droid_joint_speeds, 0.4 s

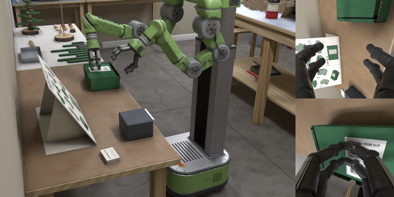R joints -8 31 69 12 75 -133 161, 628 -14 934, 3 43 -90, -10 -90 -43, 0, tips 19 -6 146, 18 3 146, -18 3 146, -18 -6 147. L joints -4 -30 82 93 41 -119 39, 545 164 1002, 75 -6 -66, -65 7 -75, 84, tips 18 50 147, 18 -50 147, -18 -50 147, -18 50 147. Torso joints 572. Base. Camera 1067 1708 1574, -36 -83 -42, -92 40 1

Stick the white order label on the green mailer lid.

[0.01, -0.03, -0.08, 0.04, -0.06, 0.09, -0.09, 1.00, 0.000, 0.000, 0.000, 0.000, 0.000, 0.000, 0.000, 0.000, 0.000, 0.000, 0.000, 0.000, 0.00, 0.01, 0.00, -0.02, 0.00, 0.01, 0.00, 0.33, 0.000, 0.000, 0.000, 0.000, 0.000, 0.000, 0.000, 0.000, 0.000, 0.000, 0.000, 0.000, 0.000, 0.000, 0.000, 0.000]
